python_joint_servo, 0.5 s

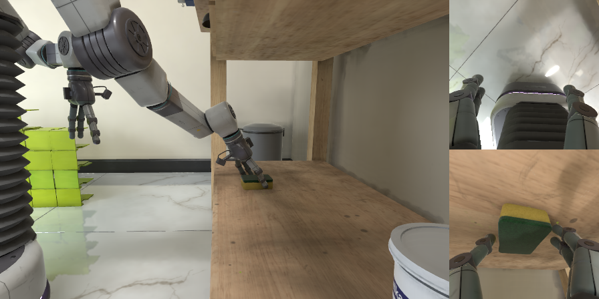R joints 58 -1 -29 43 -16 -49 -28, 813 -211 26, 46 -20 -87, 41 91 0, 92, tips 0 -56 146, 12 53 148, -12 52 148. L joints 72 40 -82 119 -134 87 -12, 407 79 178, 0 0 -100, 0 -100 0, 126, tips 0 75 145, 12 -74 147, -12 -74 147. Torso joints 5. Camera 138 -709 278, 72 67 -18, 69 -73 0
right.servo_j([1.019, -0.024, -0.512, 0.742, -0.271, -0.862, -0.497])
right.gripper.move(0.092)
right.move_thumb(0.000, -0.056, 0.146)
right.move_index(0.012, 0.053, 0.148)
right.move_middle(-0.012, 0.052, 0.148)
left.servo_j([1.264, 0.690, -1.425, 2.082, -2.335, 1.523, -0.209])
left.gripper.move(0.126)
left.move_thumb(0.000, 0.075, 0.145)
left.move_index(0.012, -0.074, 0.147)
left.move_middle(-0.012, -0.074, 0.147)
torso.move(0.005)

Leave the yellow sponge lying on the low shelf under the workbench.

right.servo_j([0.890, 0.008, -0.479, 1.070, -0.276, -1.051, -0.570])
right.gripper.move(0.102)
right.move_thumb(0.000, -0.060, 0.145)
right.move_index(0.012, 0.060, 0.146)
right.move_middle(-0.012, 0.059, 0.147)
